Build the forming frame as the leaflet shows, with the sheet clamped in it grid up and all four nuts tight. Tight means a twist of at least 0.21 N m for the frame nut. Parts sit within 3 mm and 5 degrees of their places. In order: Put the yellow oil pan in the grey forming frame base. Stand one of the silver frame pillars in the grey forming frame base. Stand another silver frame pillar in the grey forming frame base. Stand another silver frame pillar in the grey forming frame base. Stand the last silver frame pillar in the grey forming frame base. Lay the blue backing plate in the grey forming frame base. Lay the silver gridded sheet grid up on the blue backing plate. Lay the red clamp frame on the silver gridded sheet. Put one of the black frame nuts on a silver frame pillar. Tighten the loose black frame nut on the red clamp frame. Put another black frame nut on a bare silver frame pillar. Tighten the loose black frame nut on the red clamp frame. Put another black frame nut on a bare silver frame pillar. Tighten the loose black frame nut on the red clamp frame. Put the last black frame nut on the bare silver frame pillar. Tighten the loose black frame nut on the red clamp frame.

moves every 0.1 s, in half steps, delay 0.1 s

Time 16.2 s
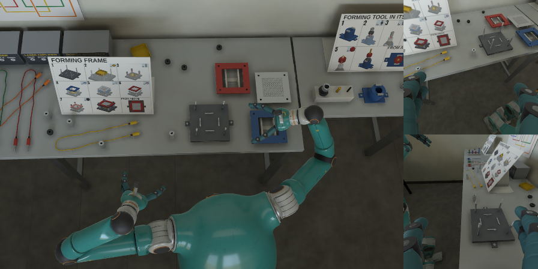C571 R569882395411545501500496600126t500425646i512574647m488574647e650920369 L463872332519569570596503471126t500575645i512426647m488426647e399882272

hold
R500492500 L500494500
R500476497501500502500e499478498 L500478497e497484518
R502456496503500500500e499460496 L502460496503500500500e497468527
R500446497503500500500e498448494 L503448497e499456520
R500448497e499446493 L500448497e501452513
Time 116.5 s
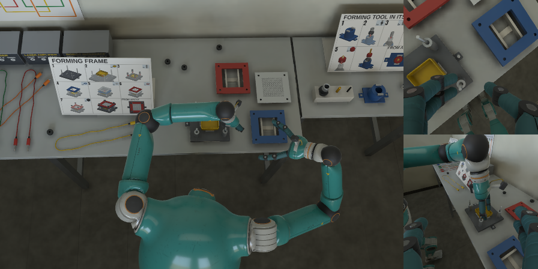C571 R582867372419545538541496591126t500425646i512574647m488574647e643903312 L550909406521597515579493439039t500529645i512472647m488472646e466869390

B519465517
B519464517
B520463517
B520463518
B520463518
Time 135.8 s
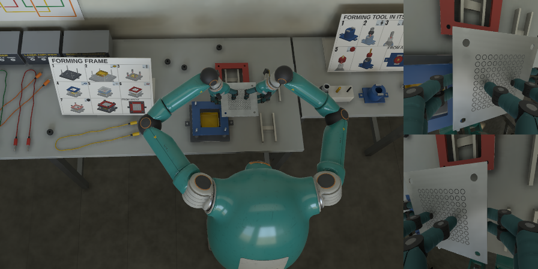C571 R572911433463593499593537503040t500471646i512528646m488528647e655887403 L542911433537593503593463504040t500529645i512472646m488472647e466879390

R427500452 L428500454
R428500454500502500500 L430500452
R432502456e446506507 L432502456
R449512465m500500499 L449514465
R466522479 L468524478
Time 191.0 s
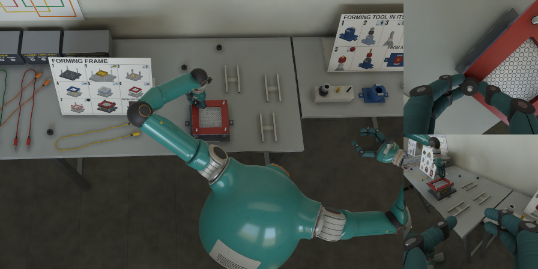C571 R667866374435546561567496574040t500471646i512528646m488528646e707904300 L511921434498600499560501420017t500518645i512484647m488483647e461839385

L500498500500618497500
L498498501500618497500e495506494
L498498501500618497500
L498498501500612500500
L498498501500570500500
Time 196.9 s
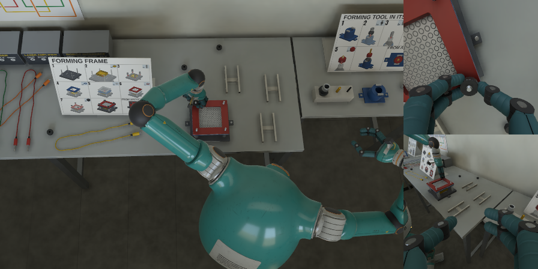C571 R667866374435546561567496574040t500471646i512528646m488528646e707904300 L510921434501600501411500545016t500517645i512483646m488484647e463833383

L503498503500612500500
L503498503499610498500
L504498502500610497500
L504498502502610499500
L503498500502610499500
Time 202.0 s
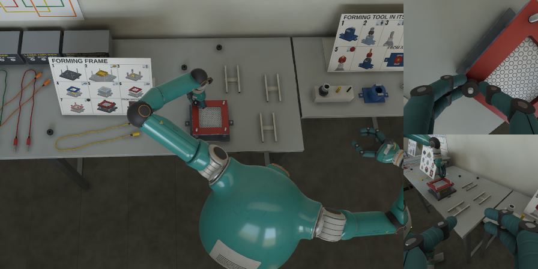C571 R667866374435546561567496574040t500471646i512528646m488528646e707904300 L511921434499600500563501422017t500519646i512487645m488482647e461840385

L498498504503536500500i500511495
L497498505502540499500i500509496
L495498504500542500500t500473487
L495500504501544502500i500508497
L494500502501544502500i500504499m500522491
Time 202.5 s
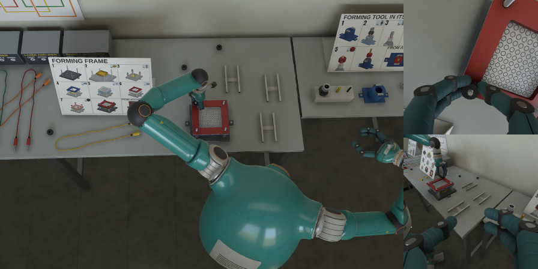C571 R667867374435545561567496574040t500471646i512528646m488528646e707904300 L512921434499600501532501405013t500517646i512494642m488481647e461840386

L490498504500540500500i500499501m500523490
L488498505500526500500
L488498505501510502500i500505498m500522491
hold
L488498508
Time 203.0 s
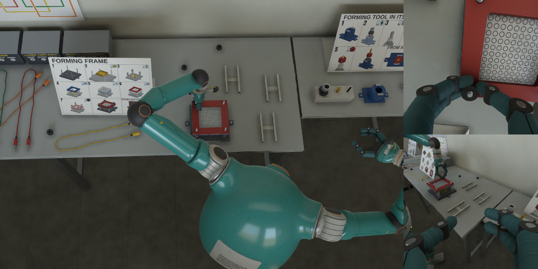C571 R667867374435545561567496574040t500471646i512528646m488528646e707904300 L513921434500600501509501400010t500516645i512497642m488481647e461840386

Lt500480491i500501499m500518494
Lt500493497i500498500m500506498
Lt500501500i500496501m500499500
Lt500502500i500495502m500498500
Lt500502500i500493503m500496500
Lt500502499i500491503m500495500
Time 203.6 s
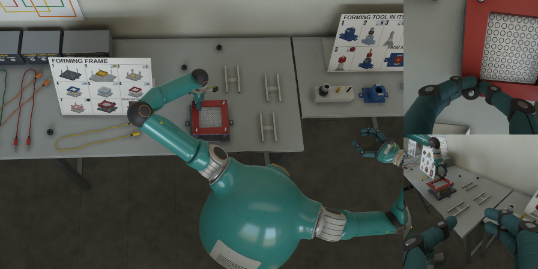C571 R667866374435545561567496574040t500471646i512528646m488528646e707904300 L512920434499600501509501400013t500520646i512501639m488480647e461840386

Lt500510499i500474506m500489500
Lt500515498i500461507m500488499
Lt500513499i500459507m500492499
Lt500505500i500482503
Li500498501m500499500
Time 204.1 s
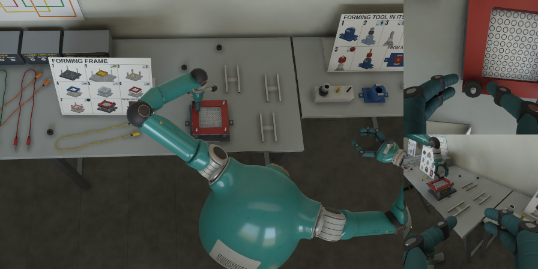C571 R667867374435546561567496574040t500471646i512528646m488528646e707904300 L511921435499600501509501400049t500534645i512468646m488468647e461840385

Li500505500
Lt500499500i500505500
hold
L500496500
L500476500
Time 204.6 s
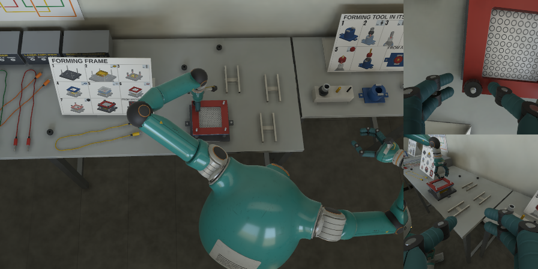C571 R667866374435546561567496574040t500471646i512528646m488528646e707904300 L511921435499600501509501400051t500535645i512467647m488467646e461840385

L498456504500496500500
L492452528500476500500
L488458553500454500500
L485478568500440500500
L483500575500436500500
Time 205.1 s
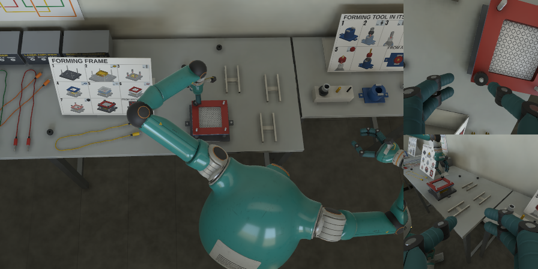C571 R667866374435546561567496574040t500471646i512528646m488528646e707904300 L510911441499600501527502404050t500534645i512467647m488467646e461840386

L482516577500434500500
L481522575501434502500
L482526574501434502500
L483526575501434502500
L483528575503434500500
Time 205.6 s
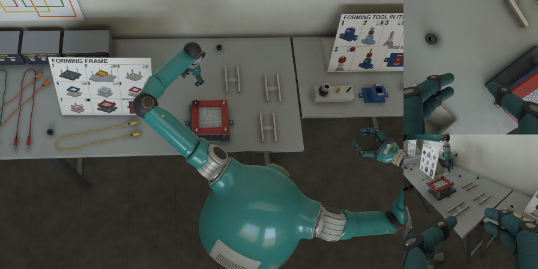C571 R667866374435546561567496574040t500471646i512528646m488528646e707904300 L504914461499600500578501438050t500534645i512467647m488467646e465850399

L483528575503436500500
L482536577501436502500e535542546
L482546574501436502500
L485552568503442500500
L488556556503450500500
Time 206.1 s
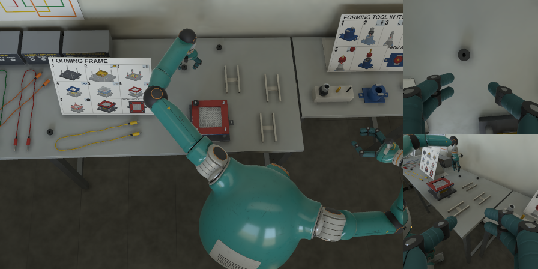C571 R667866374435546561567496574040t500471646i512528646m488528646e707904300 L499923481498600500600502495050t500534645i512467647m488467646e473862412

L492546533501470502500
L496532511
L498516501
hold
hold
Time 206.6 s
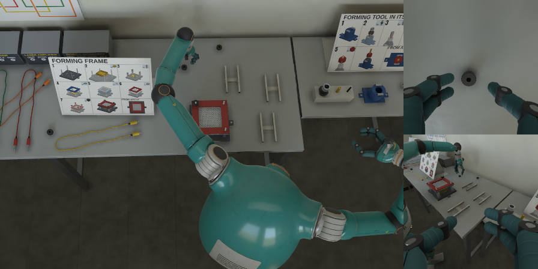C571 R667866374435546561567496574040t500471646i512528646m488528646e707904300 L497934489498600500598502519050t500534645i512467647m488467646e479869417

L500500500
L500502500
L500508500
L502518499
L502526499500500497500
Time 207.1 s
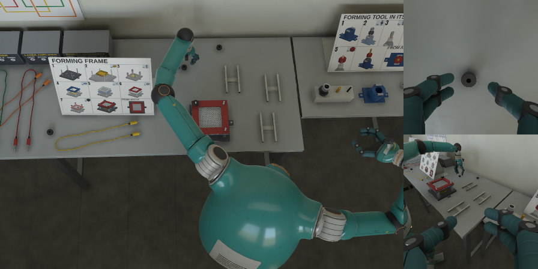C571 R667866374435546561567496574040t500471646i512528646m488528646e707904300 L497935489498600501598502519050t500534645i512467647m488467646e479870417

L500528500
L499524498
L502518499
L502510499
L500504500
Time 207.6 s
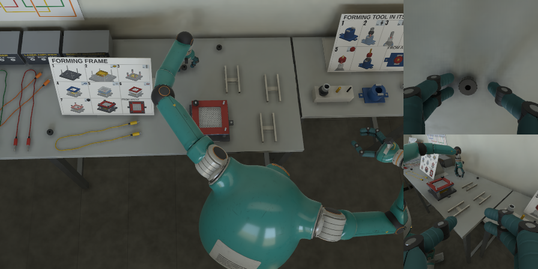C571 R667866374435546561567496574040t500471646i512528646m488528646e707904300 L497941489499600501598501519050t500534645i512467647m488467646e478872417

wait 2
Lt500496500i500504500m500504500
Lt500495500i500505500m500505500
Li500505500m500505500
Lt500495500i500505500m500505500
Lt500495500i500505500m500505500
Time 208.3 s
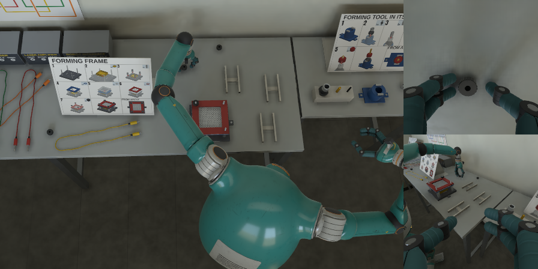C571 R667866374435546561567496574040t500471646i512528646m488528646e707904300 L497942489499600501598501519042t500530645i512471647m488471647e479872417

Lt500495500i500505500m500505500
Lt500495500i500505500m500505500
Lt500495500i500505500m500505500
Lt500495500i500505500m500505500
Lt500495500i500505500m500505500
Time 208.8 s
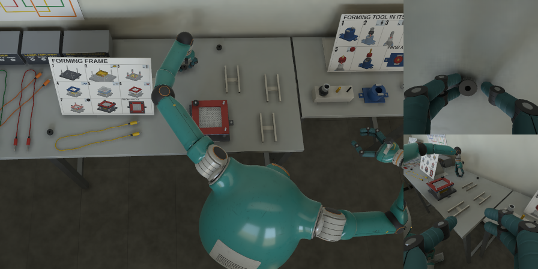C571 R667866374435546561567496574040t500471646i512528646m488528646e707904300 L497942489499600501598501519028t500523645i512478647m488478646e479872417

Lt500495500i500505500m500505500
Lt500501500i500506500m500505500
Lt500496499i500504499m500503499
Lt500488495i500509496m500508497
Lt500479491i500513494m500512495
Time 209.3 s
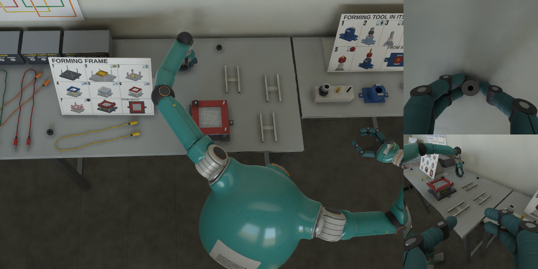C571 R667866374435546561567496574040t500471646i512528646m488528646e707904300 L497942489499600501598501519021t500521646i512483647m488483647e478872417

Lt500478490i500515493m500514494
Li500516493m500514494
Li500517493
Lt500481492
Lm500512496
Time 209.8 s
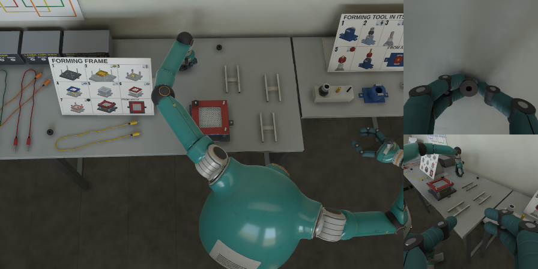C571 R667866374435546561567496574040t500471646i512528646m488528646e707904300 L497942489499600501598501519016t500517644i512483646m488485645e478872417

L500502500
hold
hold
hold
L500482500
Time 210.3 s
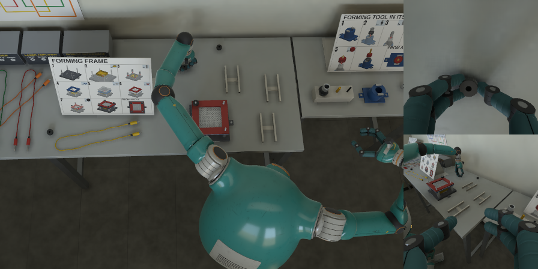C571 R667866374435546561567496574040t500471646i512528646m488528646e707904300 L497942489499600501598501519015t500517644i512483646m488486645e479872417

L502462499500496500500
L509444486500478500500
L522436473500458500500
L534438457500434500500
L542448445498416501500
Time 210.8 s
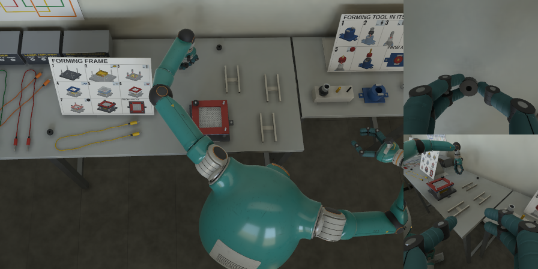C571 R667866374435546561567496574040t500471646i512528646m488528646e707904300 L499931486499600501594500535016t500517645i512483646m488485646e476867415

L547456441498408501500
L548462442499406498500
L547470441499406498500i500518493m500514494
L547474441497406500500
L547476441497406500500
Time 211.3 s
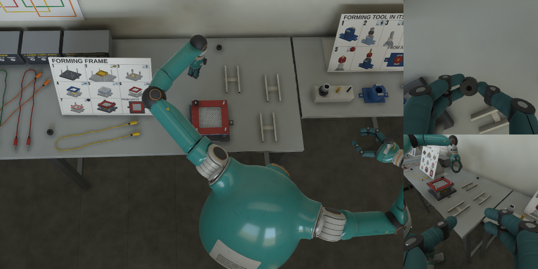C571 R667866374435546561567496574040t500471646i512528646m488528646e707904300 L512919471499600502537499593017t500517645i512483646m488484646e471858409

L547478444500406500500
L545478442500406500500
L545476442500406500500
L547478441499406498500
L548480442499406498500
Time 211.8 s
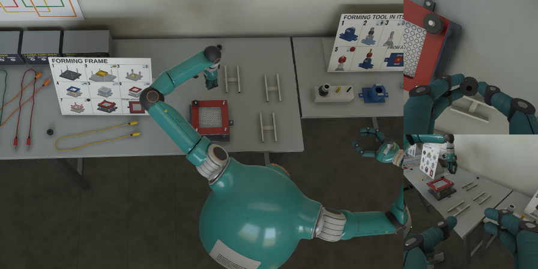C571 R667866374435546561567496574040t500471646i512528646m488528646e707904300 L526913455499600502451498587017t500517645i512483646m488484646e469855407

L547488444500406500500e508494506
L547496444500408500500
L543502446499414498500
L536506453499424498500
L522514470499450498500
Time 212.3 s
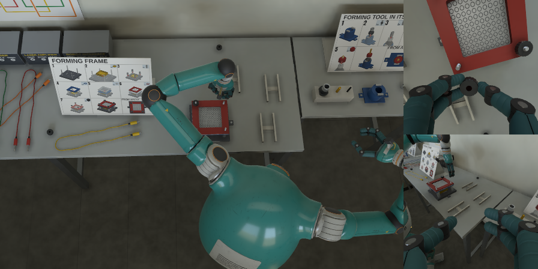C571 R667866374435546561567496574040t500471646i512528646m488528646e707904300 L539911439499600502402499521017t500517645i512483646m488484646e471854409

L512516487499476498500
L505512496
L500504500500498500500
hold
hold
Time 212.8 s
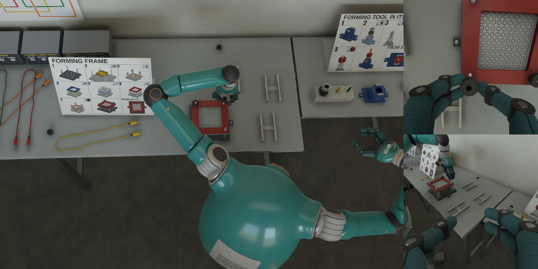C571 R667866374435546561567496574040t500471646i512528646m488528646e707904300 L542913435499600501400499496017t500517645i512483646m488484646e473855410

L499504498503500497500
L497506497507500496500
L497508497509500495500
L500510497507500496500
L499512498
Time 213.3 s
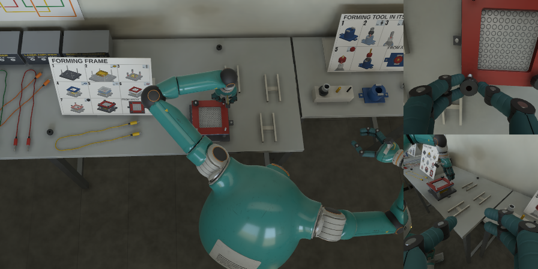C571 R667866374435546561567496574040t500471646i512528646m488528646e707904300 L542915435502600506400502496017t500517645i512483646m488484646e471854408

L500512500
L500510500
L500506500
hold
hold
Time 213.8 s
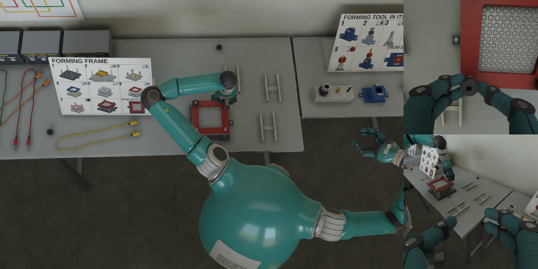C571 R667866374435546561567496574040t500471646i512528646m488528646e707904300 L542917435502600507400503496017t500517645i512483646m488484646e470854407

L500510500
L500518500
L500516500
L500508500
L500504500500506500500
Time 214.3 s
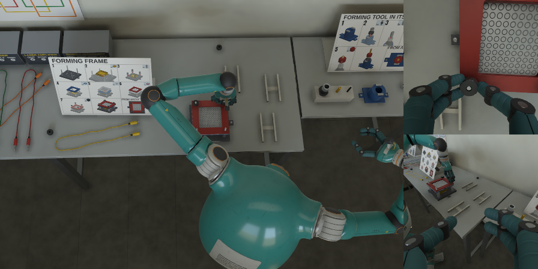C571 R667867374435546561567496574040t500471646i512528646m488528646e707904300 L542920435502600507400502496017t500517645i512483646m488483646e470855408

L499502498500514500500
L499502498500530500500
L500502500499550498500
L500502500499580498500
L500502500500604500500
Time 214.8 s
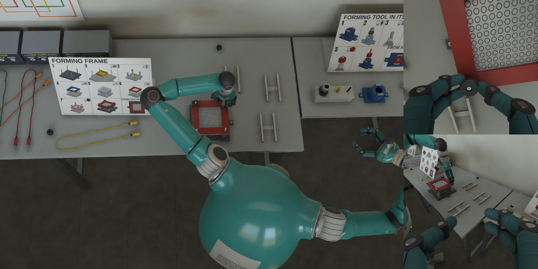C571 R667867374435546561567496574040t500471646i512528646m488528646e707904300 L542920435505600506404503526017t500517645i512483646m488483646e470855407

L500502500502614499500
L500502500500616497500
L500502500499618498500e504500505
L501502502500618500500
L501502502500616500500
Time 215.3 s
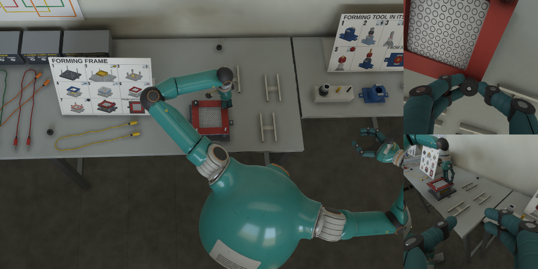C571 R667866374435546561567496574040t500471646i512528646m488528646e707904300 L542920436508600499477503597017t500517645i512483646m488483646e470855407

L500500500499616498500
L500500500500616497500
L500502500502616499500
L500500500502614499500e514510517
L500500500500614500500
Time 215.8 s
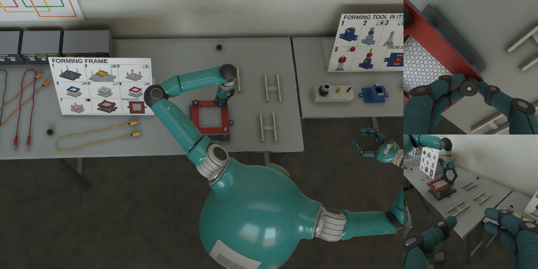C571 R667866374435546561567496574040t500471646i512528646m488528646e707904300 L543920436502600493576503565017t500517645i512483646m488484646e473859411

L500500500500616500500
L500500500499616498500
L500500500500616497500e509502508
L499500498502614499500
L499500498502616499500
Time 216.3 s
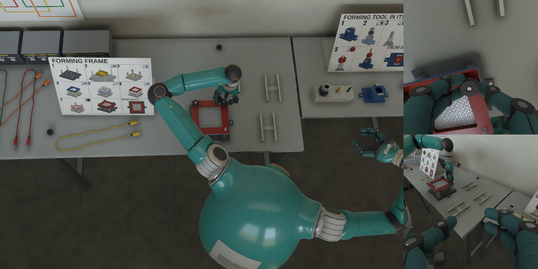C571 R667867374435546561567497574040t500471646i512528646m488528646e707904300 L543920435495600494593503463017t500517645i512484646m488484646e476861414

L499500498500616500500
L499500498500616500500
L497500500499614498500
L497500500499614498500e489492491
L497500500500614500500
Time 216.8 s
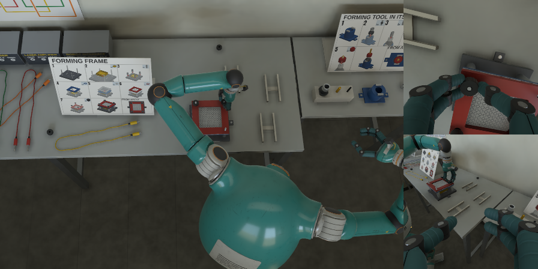C571 R667866374435546561567496574040t500471646i512528646m488528646e707904300 L543920435492600502511503401017t500517645i512483646m488484646e476862414

L497500500500616500500
L497502500499616498500
L497500500499614498500
L497500500499608498500e484484482
L497500500500568500500
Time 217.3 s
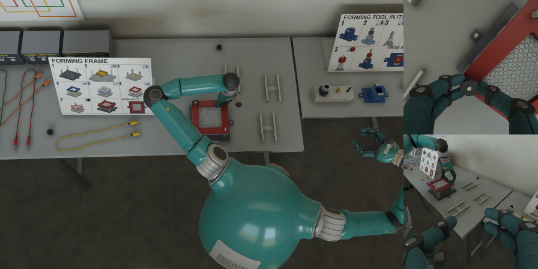C571 R667866374435546561567496574040t500471646i512528646m488528646e707904300 L542920435498600507417503444017t500517645i512483646m488484646e472860411

L499500498500524500500
L500500500500504500500
hold
Lt500486494i500513495m500511496
L500500500497496500500t500495499i500505499m500504499
L500500500497490500500t500501500i500499500m500499500
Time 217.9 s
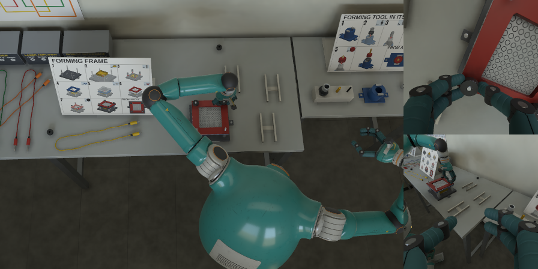C571 R667866374435546561567496574040t500471646i512528646m488528646e707904300 L542920435500600508408503462017t500517645i512483646m488484646e471858409

L500500500496478501500t500502500i500498500m500498500
L500500500494464500500t500503500i500497500m500497500
L500500500496432498500t500504500i500496500m500496500
L500498500497400500500t500505500i500495500m500495500
L502498499496386498500i500496500
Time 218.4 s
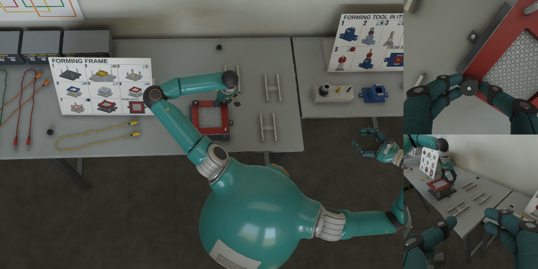C571 R667867374435546561567496574040t500471646i512528646m488528646e707904300 L542920435499600504425502434025t500521645i512479647m488480646e472859410

L502500499496384498500m500498500
L500500500497384500500i500499500e503494500
L503500500498384501500
L504500502501382502500
L501502502501384502500
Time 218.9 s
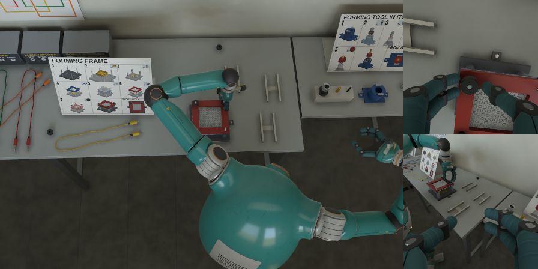C571 R667866374435546561567496574040t500471646i512528646m488528646e707903300 L542920435499600500524500403032t500525645i512476647m488476646e473859411

L501498502501384502500
L501500502500384500500
L501500502500384500500
L500500503498384501500
Re502500499 L500500503500382503500e502492499
